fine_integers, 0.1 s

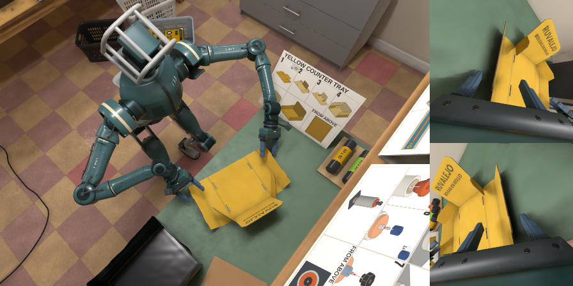R 460 -207 852, 73 15 -66, -28 -83 -49, 80. L 587 162 855, 47 -64 -61, -26 -76 59, 80. Base. Camera 774 -349 2038, -31 30 -90, 75 67 -4
45962,-20672,85227,-24907,6604,-10373,8000,58734,16207,85482,23260,-1007,7265,8034,0,0,0

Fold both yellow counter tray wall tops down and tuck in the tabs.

46534,-19160,84869,-23769,6838,-10243,8000,58078,15016,84980,23230,-950,7256,8034,1,0,0
